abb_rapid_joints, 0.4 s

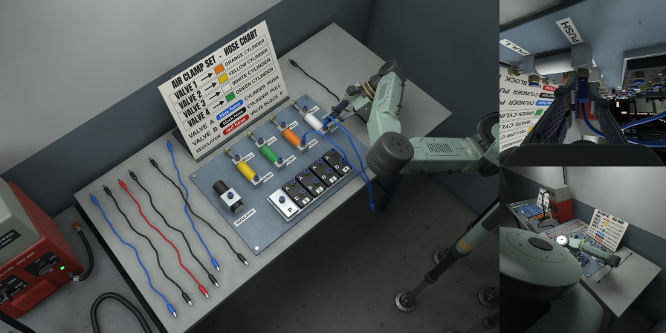R joints -66 112 92 131 -65 -108 54, 666 173 935, 33 72 -61, -91 42 1, 13. Torso joints 620. Base. Camera 161 948 2236, 38 -31 -87, -69 -72 -5
MoveAbsJ [-66.0,112.2,91.6,131.1,-65.2,-107.8,53.6], vmax, fine, tool0;
g_MoveTo 13.4;
Set_torso [619.7];
Set_base [0.0,0.0,0.0];

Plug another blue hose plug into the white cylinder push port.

MoveAbsJ [-66.1,112.1,91.6,131.1,-65.1,-107.8,53.7], vmax, fine, tool0;
g_MoveTo 27.7;
Set_base [-0.1,0.1,0.0];
